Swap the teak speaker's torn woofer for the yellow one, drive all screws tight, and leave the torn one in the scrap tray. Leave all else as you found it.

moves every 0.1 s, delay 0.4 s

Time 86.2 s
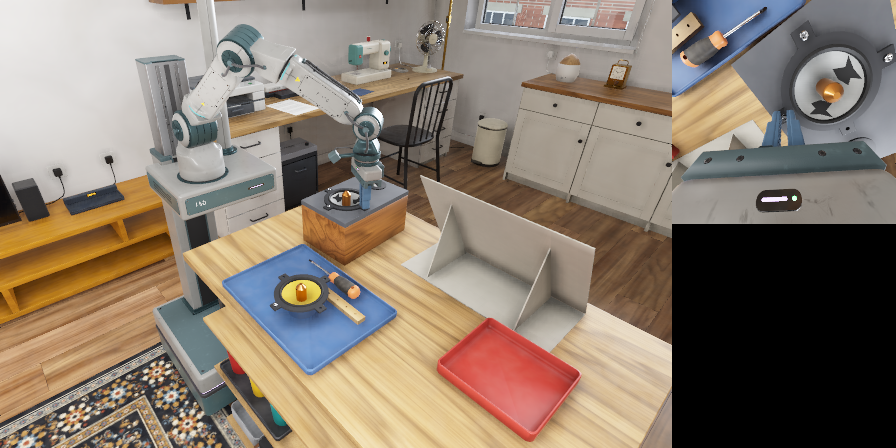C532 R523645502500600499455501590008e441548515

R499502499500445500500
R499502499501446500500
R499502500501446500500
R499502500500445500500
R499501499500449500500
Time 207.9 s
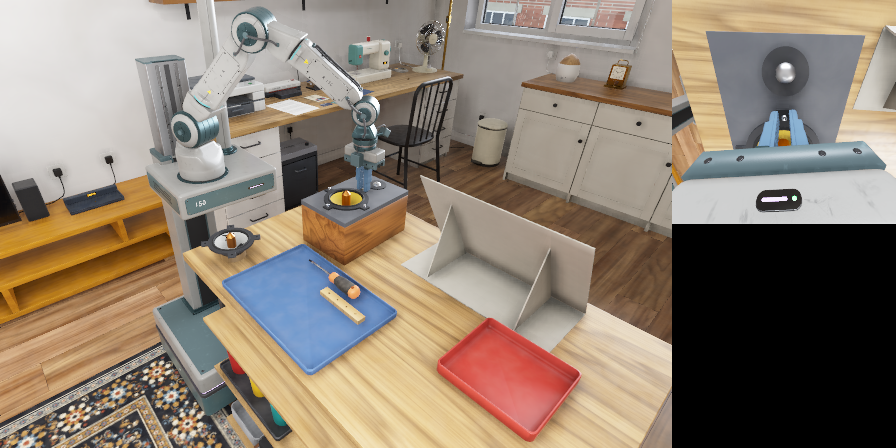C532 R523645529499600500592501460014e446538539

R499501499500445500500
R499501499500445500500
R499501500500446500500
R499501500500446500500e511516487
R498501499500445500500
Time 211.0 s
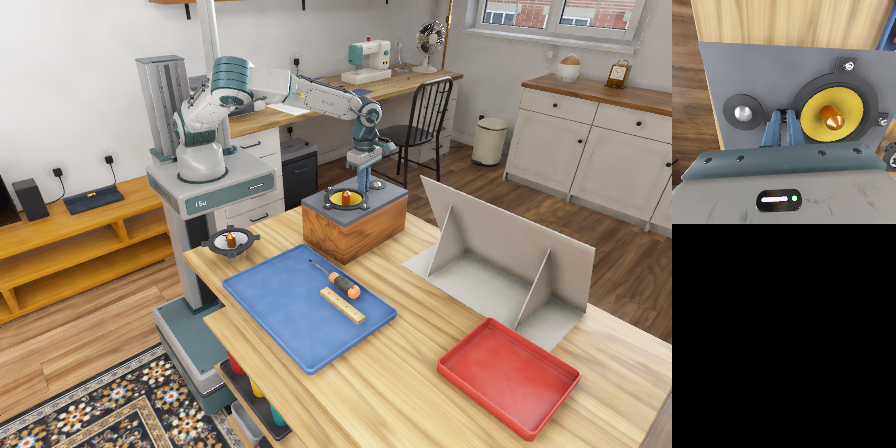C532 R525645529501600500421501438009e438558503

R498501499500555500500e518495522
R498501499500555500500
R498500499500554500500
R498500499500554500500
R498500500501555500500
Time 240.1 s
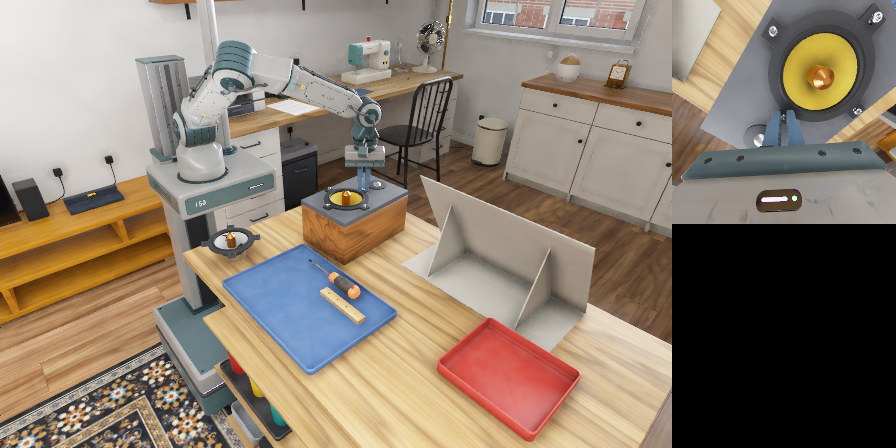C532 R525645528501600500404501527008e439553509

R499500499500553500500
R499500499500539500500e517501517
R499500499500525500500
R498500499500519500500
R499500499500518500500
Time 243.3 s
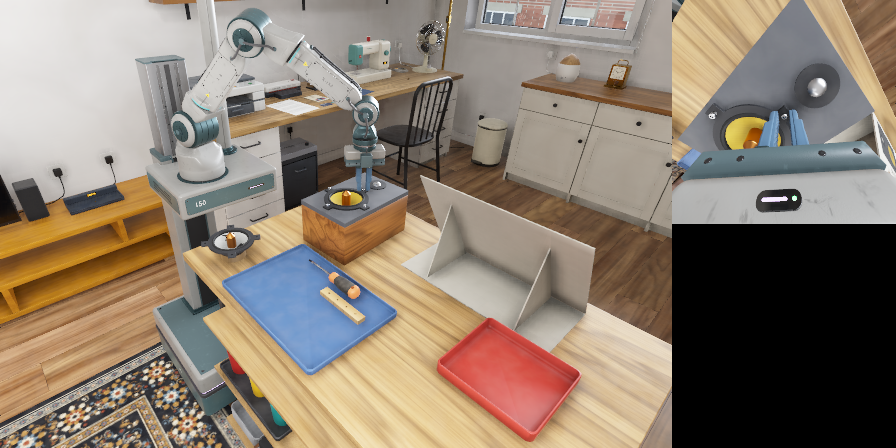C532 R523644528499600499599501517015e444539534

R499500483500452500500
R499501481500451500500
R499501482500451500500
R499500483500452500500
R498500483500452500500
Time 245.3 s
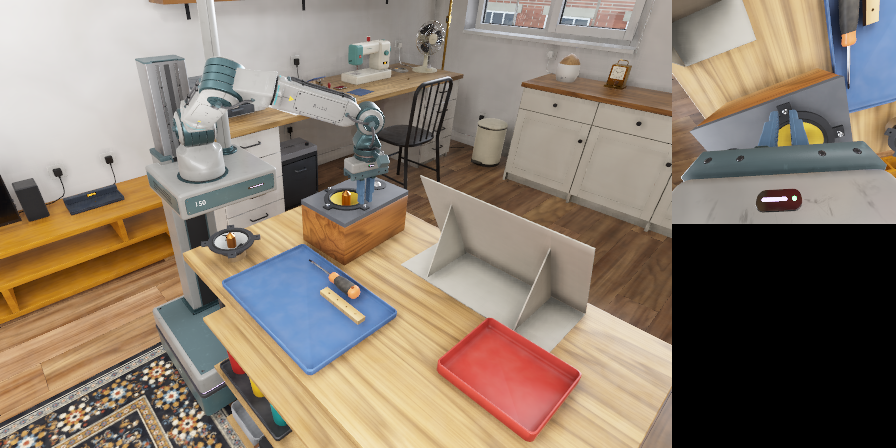C532 R524642504501600501420501440015e433563495

hold
R499503501
R499505502500504500500
R499505501500523500500
R499502500500544499493
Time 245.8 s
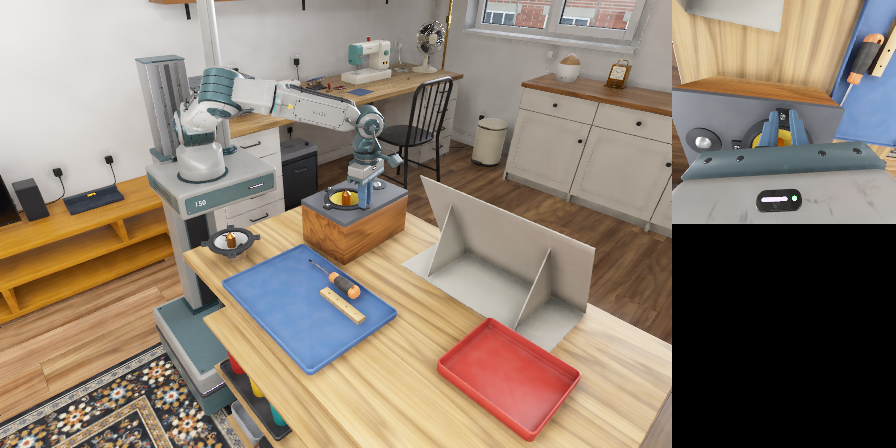C532 R524643503501600501441501419015e433565494

R499500500500553499500e517492518
R499500500500555500497
R499500500500555500500
R499500500500555500500
R499500500501555500500e519495518
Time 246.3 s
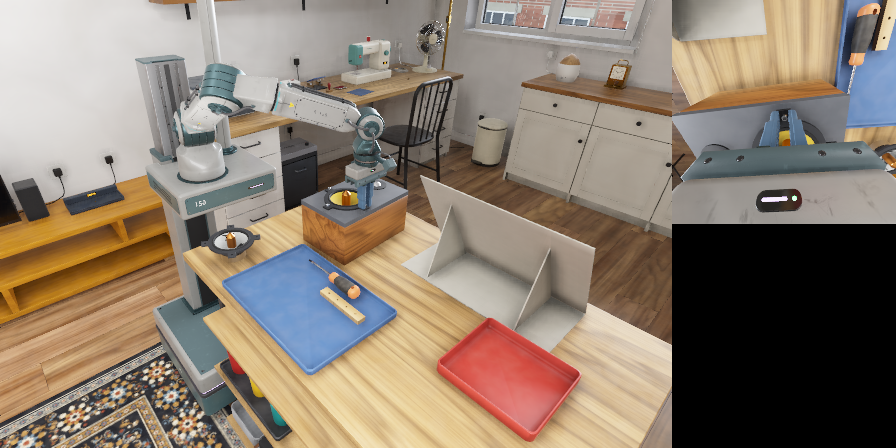C532 R524645503502600500408501462009e434562497

R499500500501555500500
R499500500500555500500
R499500500500554500500
R499500500500554500500e518496519
R498500500500555500500
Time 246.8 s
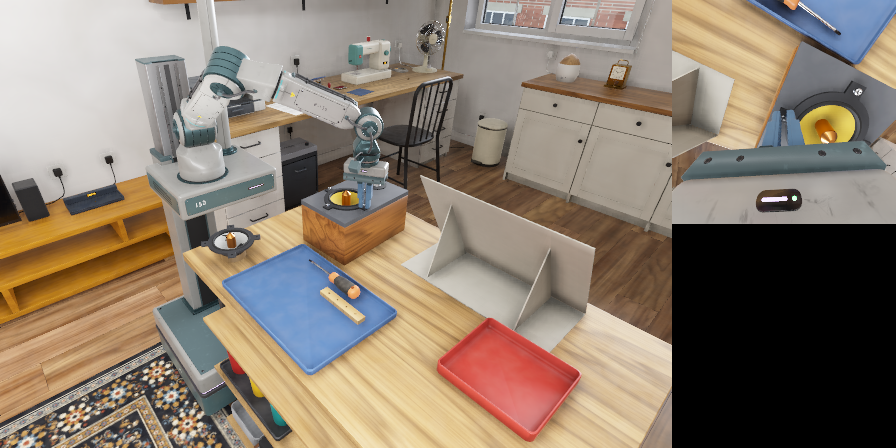C532 R524645503501600499415501552008e436555504

R498500500501555500500
R499500500501555500500
R499500500500555500500
R499500500500554500500e518500520
R499500500500554500500
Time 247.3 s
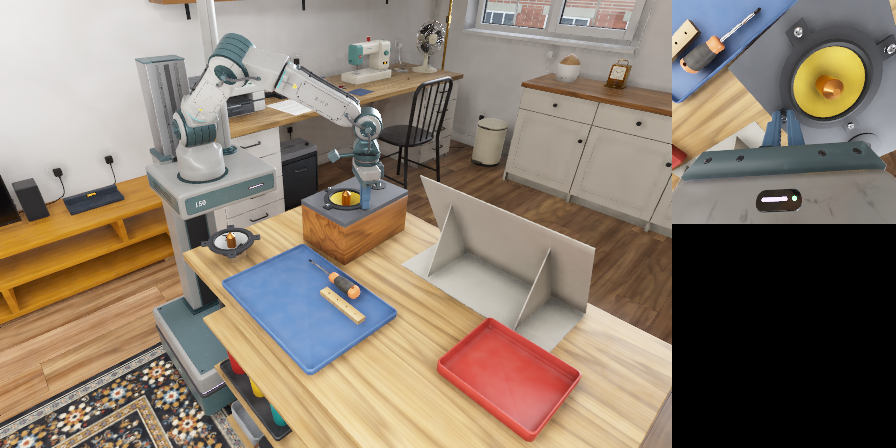C532 R523645502500600499513501599008e439549512

R499500500501555500500
R499500500501555500500
R499500500500555500500
R499500500500555500500e517503519
R499500500500554499500
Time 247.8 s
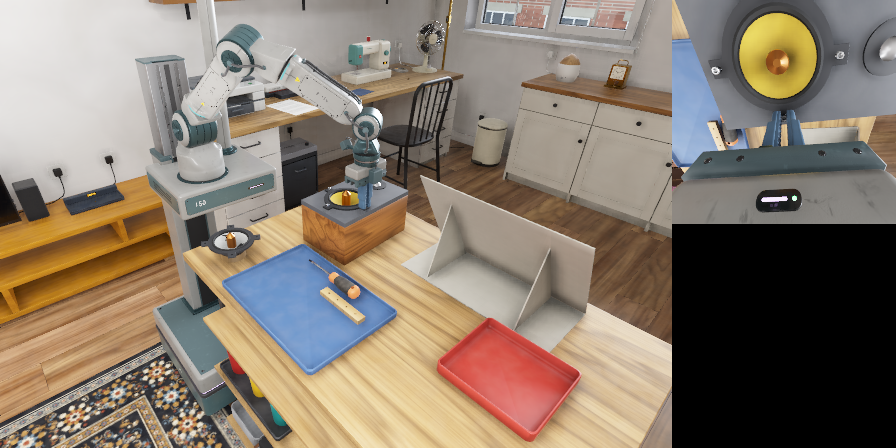C532 R522645503499600500587501549008e443546520

R499500500500554499500
R499500500500555500500
R499499501500555500500
R498499501500554500500
R499499500501554500500e516506518
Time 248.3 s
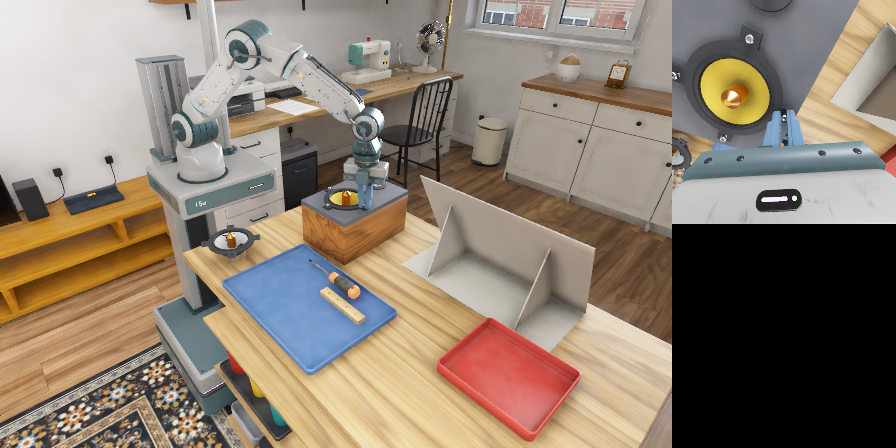C532 R523645504500600501580501440008e446543528

R499499500501551500500
R499499500500532500500
R499499500500507500507
R499499500500478499500
R498500499500456500500
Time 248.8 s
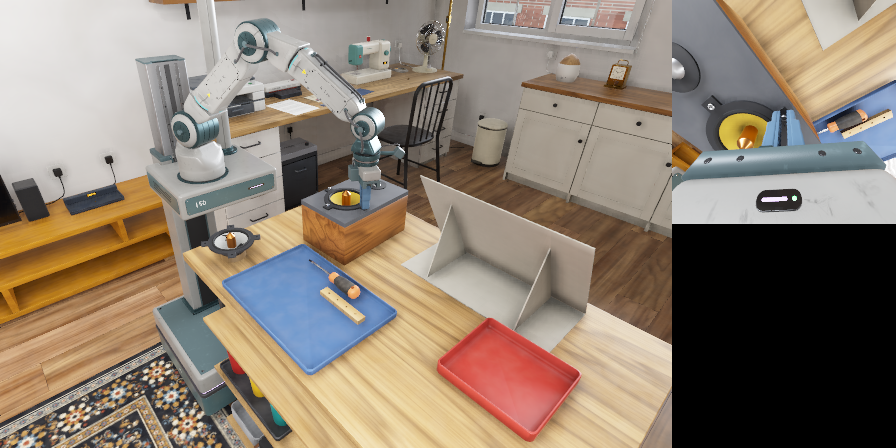C532 R523645504500600501500501400008e450543536

R497502498500446500500
R498502498500445500500e502508488
R499501499500445500500
R499501499500445500500
R499502499500445500500
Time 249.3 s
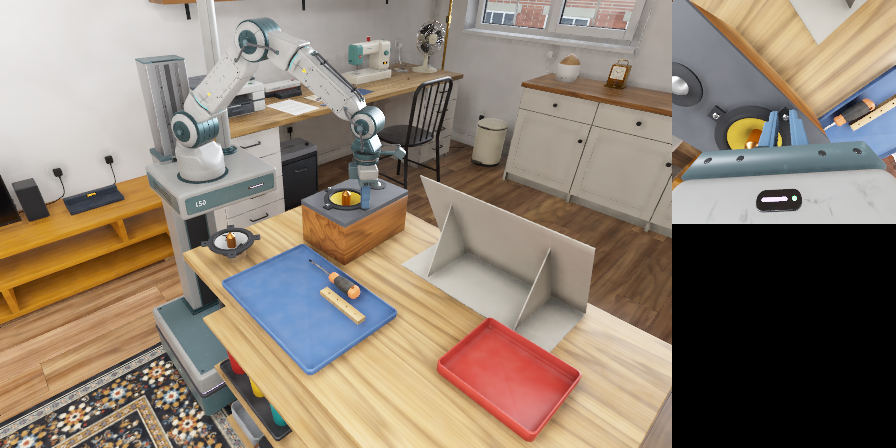C532 R523645504500600501536501407015e449543533

R498501499500445500500
R498501499501446500500
R499501499500446500500
R499501498500445500500e506513489
R498501499500445500500
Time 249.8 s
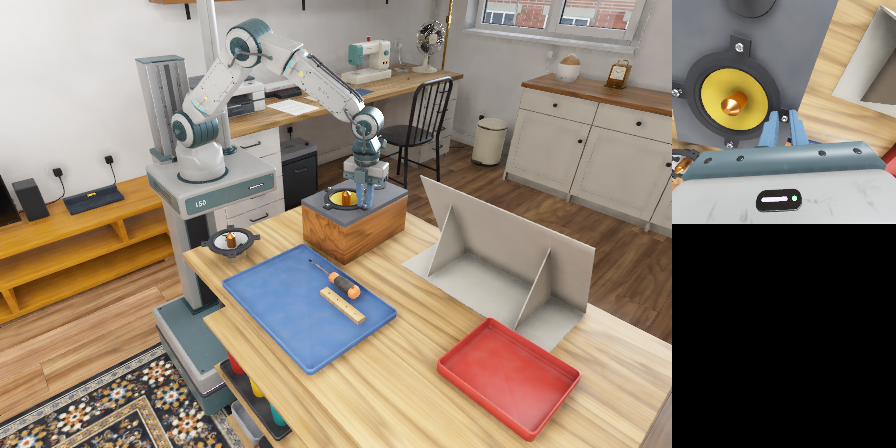C532 R522645504500600500597500474015e445544525

R499501499500445500500
R499501500500445500500
R499501499500446500500e507515489
R498501499500446500500
R498500499500445500500
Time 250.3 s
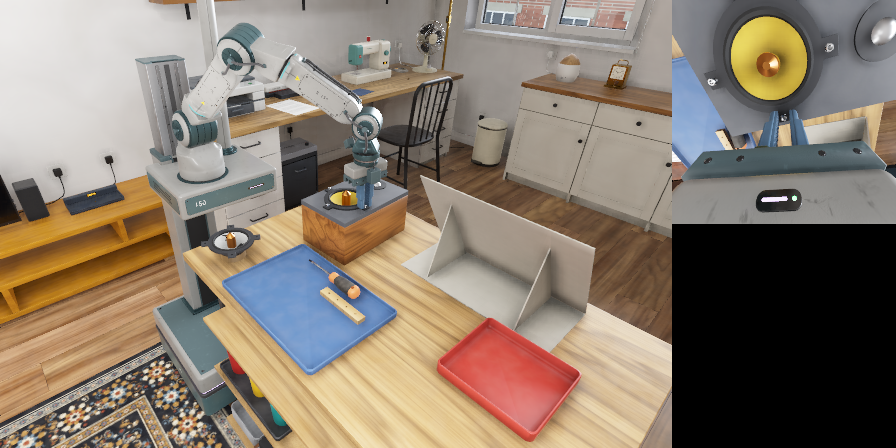C532 R522645503500600499571501570015e441547517

R499501500500445500500
R499501499500445500500e510518491
R499502498500445500500
R499501499500446500500
R499501500500446500500
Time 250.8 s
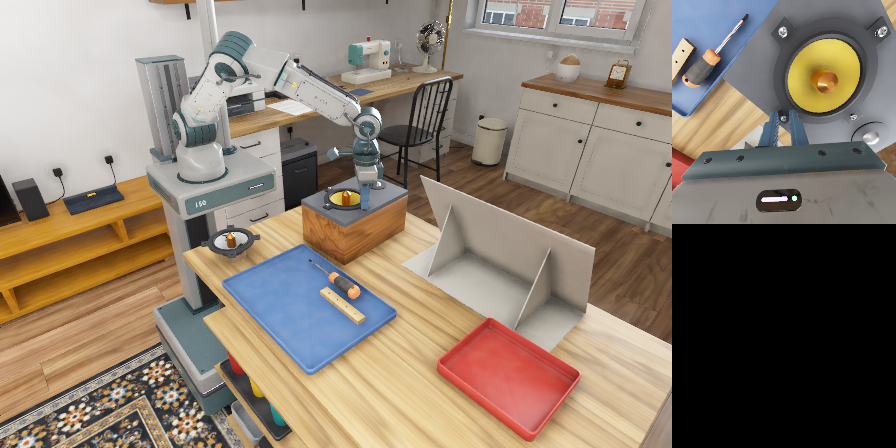C532 R523645503500600499475501597015e437551508

R498501499500445500500e511518492
R498501499500445500500
R498501499500445500500
R499501500500445500500e512519496
R499501499500446499500
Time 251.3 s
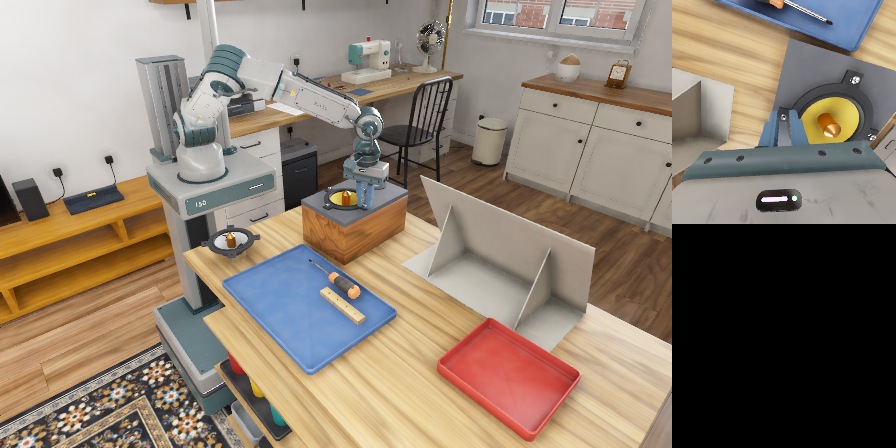C532 R524645503501600499404501528015e435558500

R499501499500449500500
R499500499500468500500
hold
hold
hold
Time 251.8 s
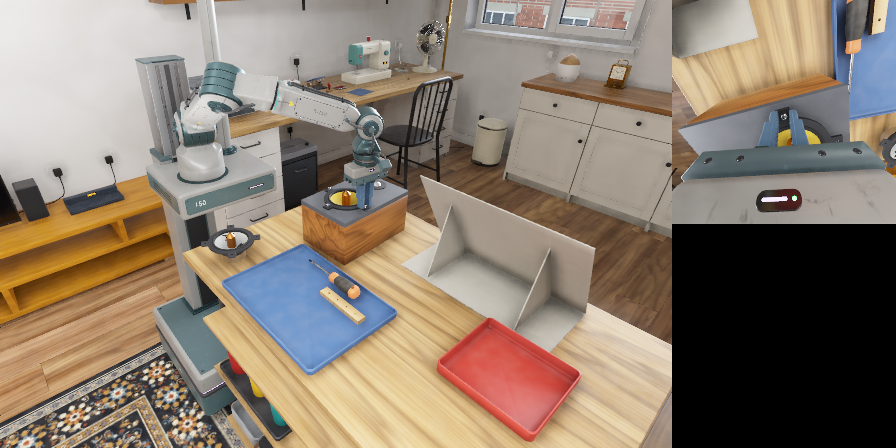C532 R523645504501600500434501425015e433565494

R499501500500500500500
hold
R499501499500512500493
R499501499501534500500e517499512
R499501500501550500497
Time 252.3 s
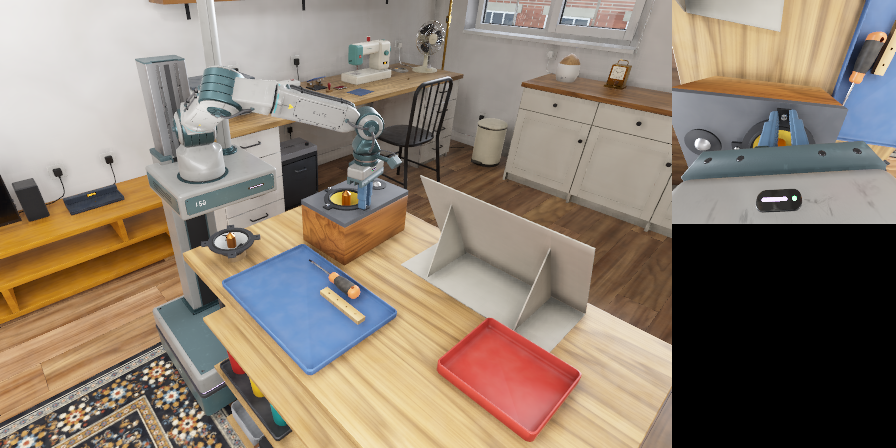C532 R524645504501600500441501419015e433565494

R499501499500555500500
R499501499500555500500e519493518
R499501499500554500500
R499501499500555500500
R499501499500555500500
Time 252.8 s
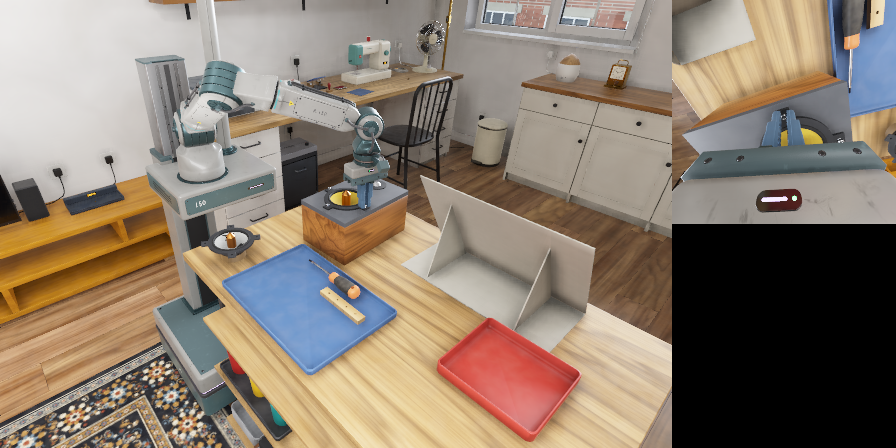C532 R524645503501600500404501472008e434561498

R499501499500555500500e519496519
R499501499500555500500
R498501499500555500500
R498501499500554500500
R498501500501554501500
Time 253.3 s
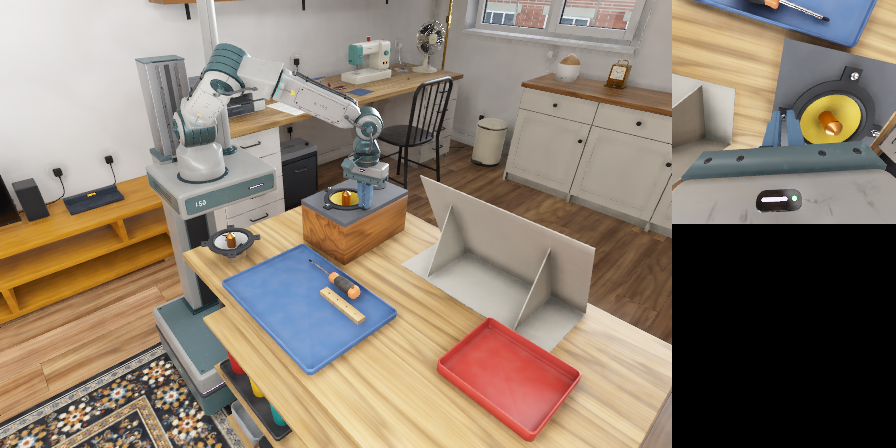C532 R524645503501600499427501569008e436554504

R498501499501555501500e520499519
R498501500500555500500
R498501500500555500500
R498502500500554500500
R498502500500554500500e519502519
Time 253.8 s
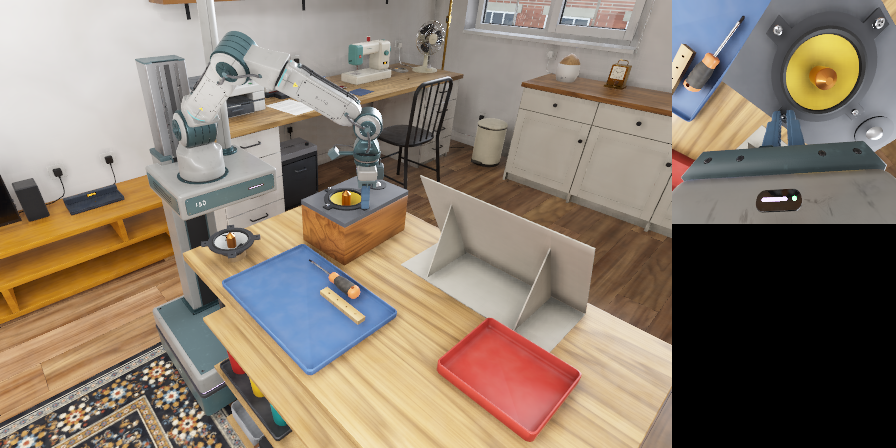C532 R523645502499600499523501597008e439549512

R498502500501555500500
R498502500501555500500
R499502500501555501500
R499502501501554501500
R499502501500554500500
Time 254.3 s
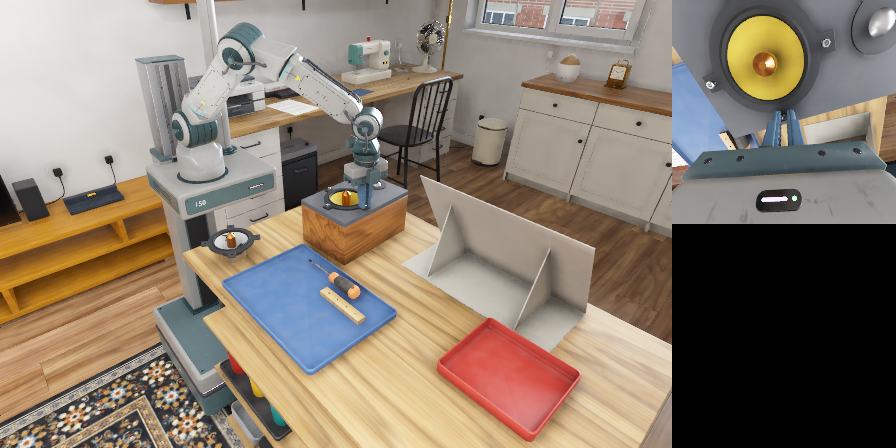C532 R522645503500600500596500529008e443545520

R500502500500555500500e517504519
R500501500500555500500
R500501500500554500500
R500501500500554500500
R500501500500555499500
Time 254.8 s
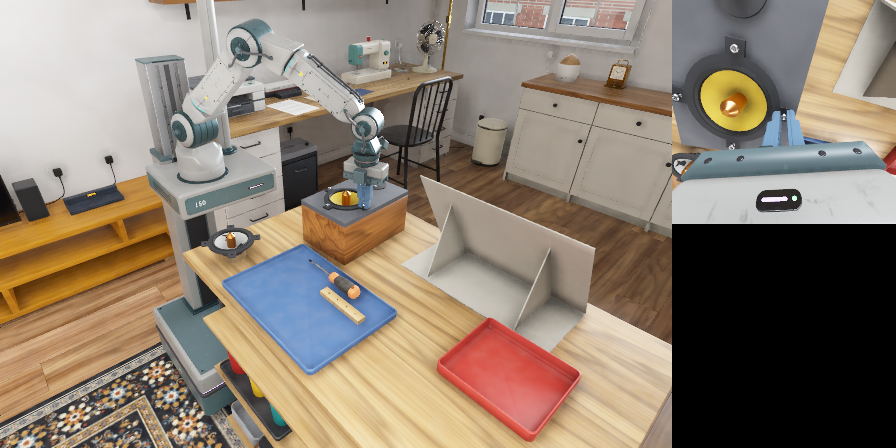C532 R523645504500600501566501425008e447543529

R500501500500542499500
R500501500500520500500
R500501500500492500507
R500501500500465500500e504507494
R499501499500449500500
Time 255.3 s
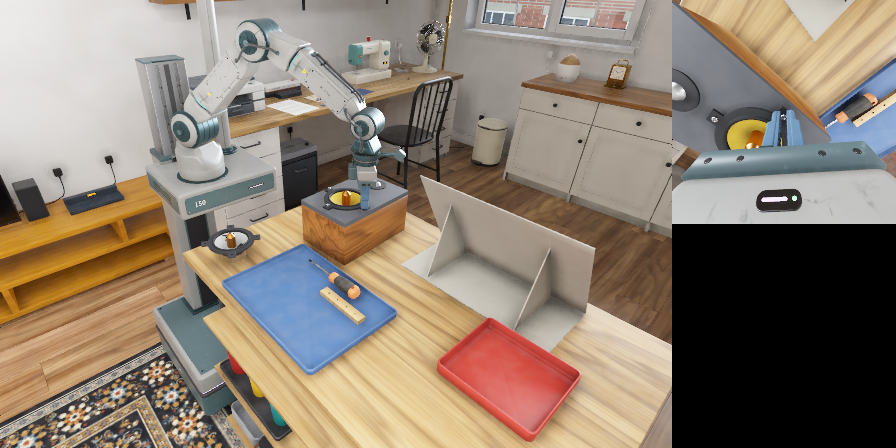C532 R523645504501600501486501401008e451543536

R498501497501445500500
R499501499501445500500
R499501499500445500500
R498501499500445500500
R498501499501445500500
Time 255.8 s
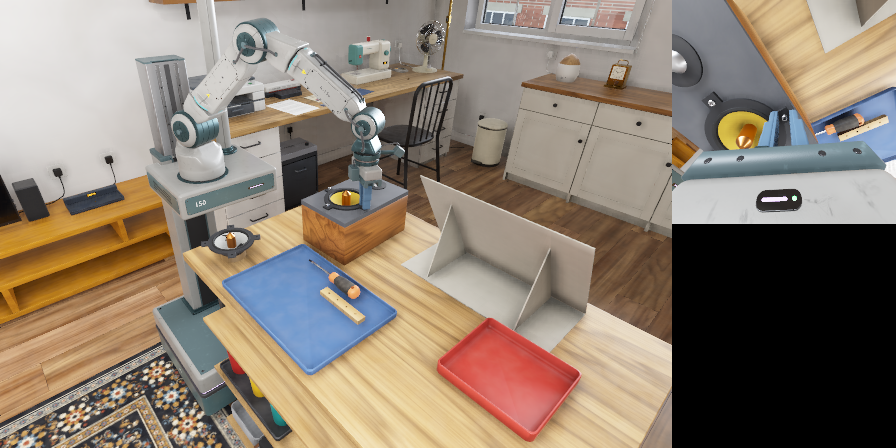C532 R523645504500600501545501411015e448543531

R499502499501446500500e504511488
R499501499500446500500
R499500499500445500500
R499501500500445500500
R499502499501445500500
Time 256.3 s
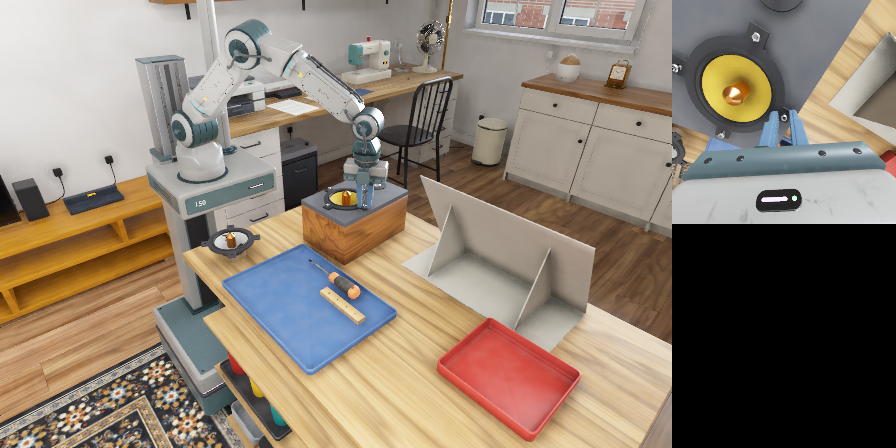C532 R522645503499600501600501494015e444545523

R498501499501445500500e505515489
R499501499500446500500
R499501499500446500500
R499500500500445500500
R498501499500445500500e507515489
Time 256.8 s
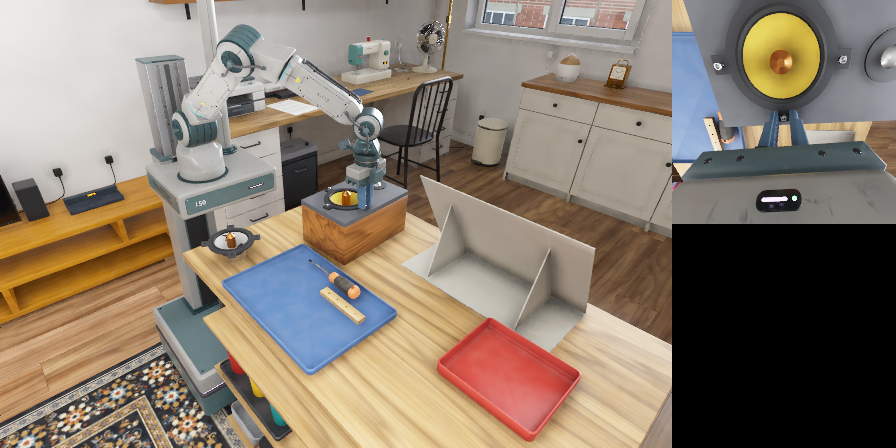C532 R523645503499600500555501584015e441548515

R498501499500445500500
R499502499501445500500
R499501500501445500500
R499501499500446499500
R499501499500446499500e510518493
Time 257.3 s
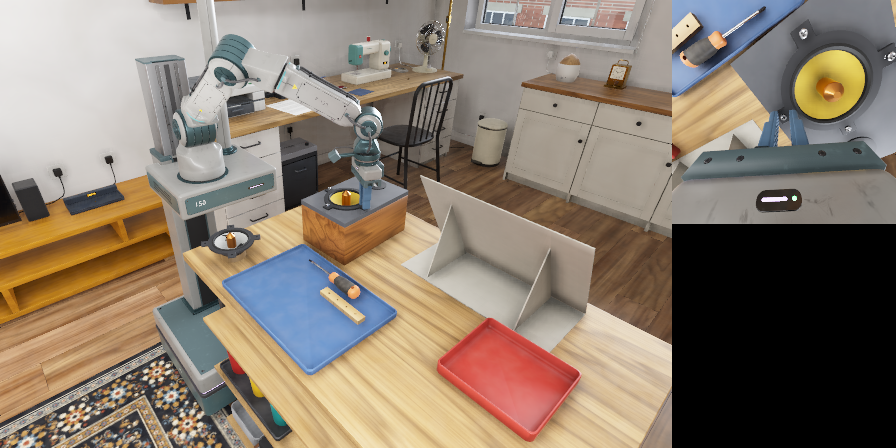C532 R523645502500600498456501590015e437553507

R499501499500445500500
R499501499500445500500
R499501500500445500500e513519496
R498501500500445500500
R499501499500446500500
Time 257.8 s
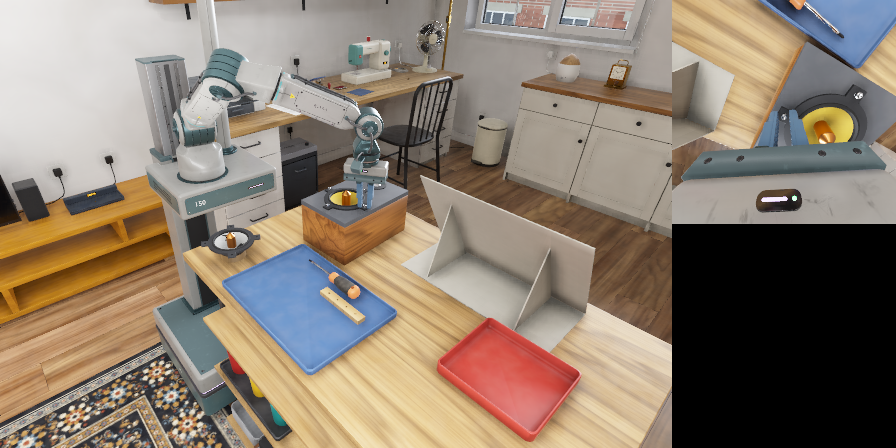C532 R524645503501600500400501496015e435559499

R499501499500458500500
R498501499500480500500
hold
hold
hold
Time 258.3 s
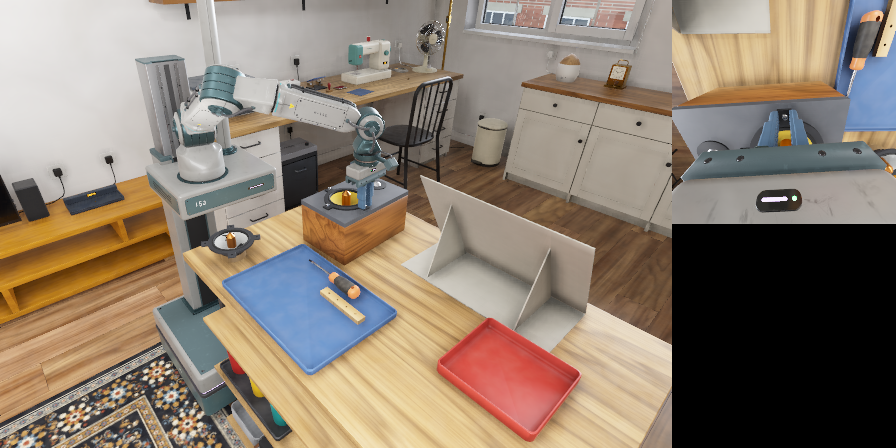C532 R524645504501600500440501420015e433566494

hold
R499501499500523499493e516502509
R500501499500546499500
R499501499500554500500
R500501499501554500497
R499500499501555500500
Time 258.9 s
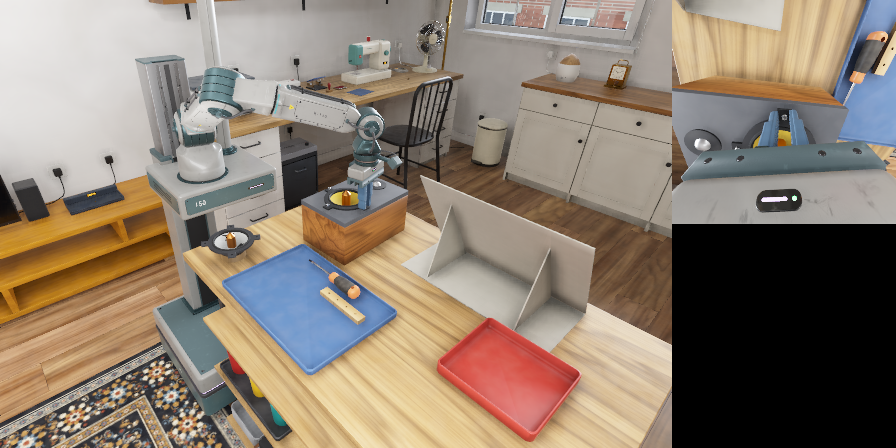C532 R524645504501600500431501428010e433565494

R499500500500555500500e519494518
R499500500500555500500
R499500500500555500500
R499500500500555500500
R499500500500554500500
